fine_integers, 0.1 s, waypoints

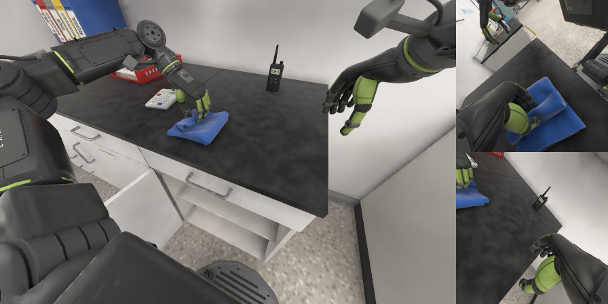R 450 -58 1014, 0 1 -100, 93 38 1, 62, tips 15 8 124, 21 85 126, 4 85 125, -13 86 122, -27 88 109. L 439 317 922, 0 0 -100, -5 100 0, 17, tips 15 -30 124, 21 -62 126, 3 -61 126, -13 -65 123, -29 -64 110. Camera 95 36 1195, 64 30 -71, 42 -91 0
45031,-5802,101449,-17538,-26041,-118,6212,1456,801,12415,2099,8500,12560,383,8526,12528,-1275,8632,12202,-2735,8835,10948,43936,31709,92245,770,-31388,-35,1674,1470,-3003,12413,2088,-6235,12617,323,-6118,12570,-1323,-6516,12304,-2861,-6383,10972

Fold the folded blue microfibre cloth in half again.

45029,-5819,101434,-17536,-26041,-128,6214,1464,811,12417,2096,8518,12560,387,8545,12531,-1272,8651,12202,-2733,8849,10969,43929,31693,92252,739,-31332,27,2665,1470,-2603,12413,2107,-6725,12517,358,-6725,12492,-1294,-6773,12122,-2761,-6983,10872
